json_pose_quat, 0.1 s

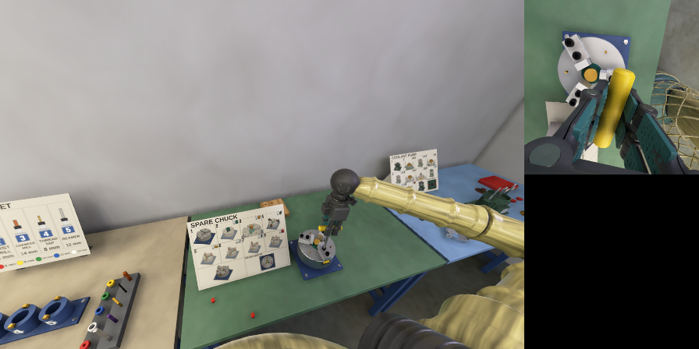R 440 -462 261, -2 0 -100, -94 35 2, 20. Base. Camera 131 -36 834, 76 -33 -57, -40 -92 0
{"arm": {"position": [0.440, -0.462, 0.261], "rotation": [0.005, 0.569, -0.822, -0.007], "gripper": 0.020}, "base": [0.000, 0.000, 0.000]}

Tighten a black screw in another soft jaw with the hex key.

{"arm": {"position": [0.441, -0.462, 0.264], "rotation": [-0.003, 0.484, -0.875, -0.004], "gripper": 0.000}}
